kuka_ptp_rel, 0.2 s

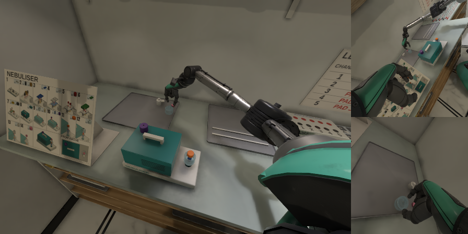R joints 69 48 -50 64 72 -61 -10, 664 -358 911, -1 1 -100, 96 29 -1, 20, tips 15 22 124, 16 71 126, 7 44 74, -10 40 66, -21 39 60. L joints 86 43 -36 88 99 -104 -25, 495 194 1178, -2 1 -100, -31 95 1, 38, tips 15 -20 124, 24 -73 125, 6 -73 125, -10 -40 66, -22 -39 59. Torso joints 245. Base. Head -31 33. Camera 132 -45 1308, 65 -43 -63, -50 -86 6

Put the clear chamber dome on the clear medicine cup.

R: PTP_REL {A1 -0.41, A2 -1.11, A3 -0.11, A4 -1.91, A5 -0.45, A6 1.16, A7 -0.07}
R: GRIP(19.7)
L: PTP_REL {A1 0.00, A2 -0.03, A3 -0.03, A4 -0.12, A5 -0.03, A6 0.00, A7 -0.08}
L: GRIP(38.1)
